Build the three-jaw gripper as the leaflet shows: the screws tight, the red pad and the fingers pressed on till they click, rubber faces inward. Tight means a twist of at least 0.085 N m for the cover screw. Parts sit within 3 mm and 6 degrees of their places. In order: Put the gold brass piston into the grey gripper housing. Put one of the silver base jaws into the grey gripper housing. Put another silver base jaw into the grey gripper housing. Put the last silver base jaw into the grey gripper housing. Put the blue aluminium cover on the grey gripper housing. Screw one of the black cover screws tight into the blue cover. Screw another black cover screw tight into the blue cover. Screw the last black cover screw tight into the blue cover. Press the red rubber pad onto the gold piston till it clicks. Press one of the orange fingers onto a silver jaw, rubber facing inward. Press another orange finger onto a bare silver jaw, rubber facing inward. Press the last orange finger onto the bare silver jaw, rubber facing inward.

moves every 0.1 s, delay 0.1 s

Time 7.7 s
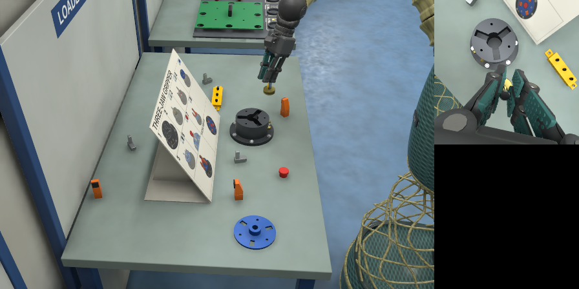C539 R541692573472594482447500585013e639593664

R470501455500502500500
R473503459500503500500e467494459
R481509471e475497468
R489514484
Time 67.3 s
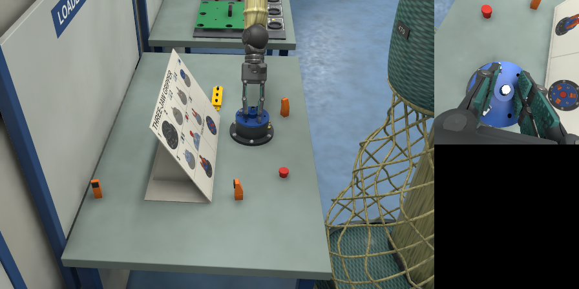C539 R530709553498581442400500504031e542564655

hold
hold
hold
hold
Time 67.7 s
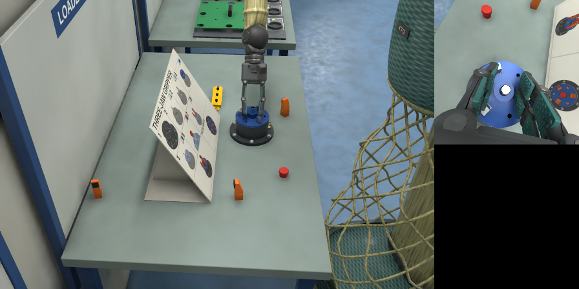C539 R530709553498581442400500504038e542564654

R500497500
R500488500
R499480501501500500509
R494480509505498500500
R487484518509495500500
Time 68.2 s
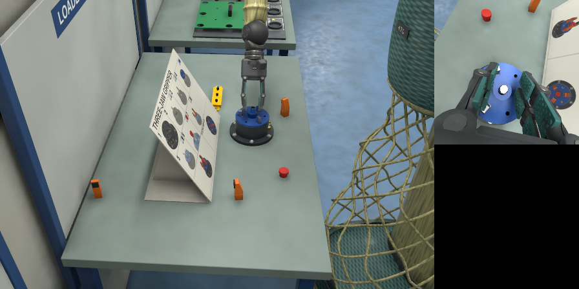C539 R529705553498581442400500504042e543558653

R479490526513492500500
R476495531515491500500e486451429
R474498534516491501500e487462428
R475502535517491502500e487472428
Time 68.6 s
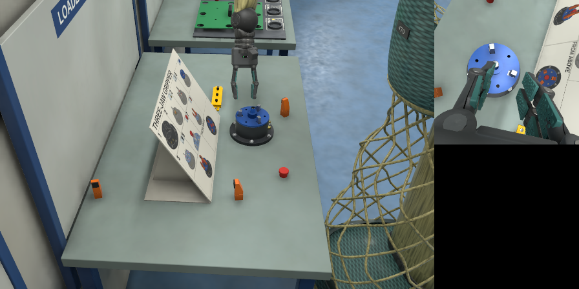C539 R521700564502590456400499494047e539536630

R475505534517491502500
R474509534517491502500
R474513534517491503500
R476518533516491503500
